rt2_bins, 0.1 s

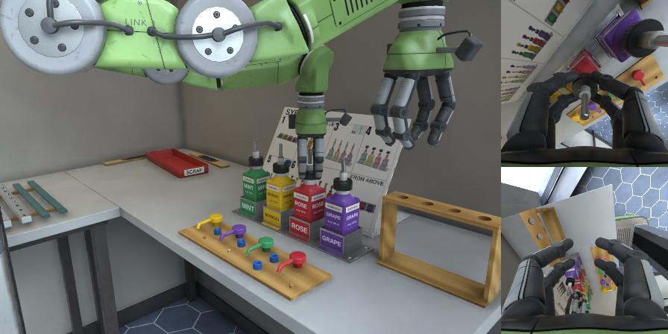R 471 -338 1100, 0 0 -100, -100 10 0, 32, tips 18 -24 146, 18 24 146, -18 24 146, -18 -24 147. L 550 -21 959, 0 1 -100, -61 -79 0, 15, tips 19 16 145, 18 -16 145, -18 -15 145, -18 16 145. Base. Camera -41 -700 1220, 52 82 -27, 84 -54 -3

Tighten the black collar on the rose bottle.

0 128 128 128 128 128 128 190 128 128 128 128 128 128 128 128 128 128 128 128 128 128 128 127 128 105 254 128 129 128 128 128 128 128 128 128 128 128 128 128 128 128
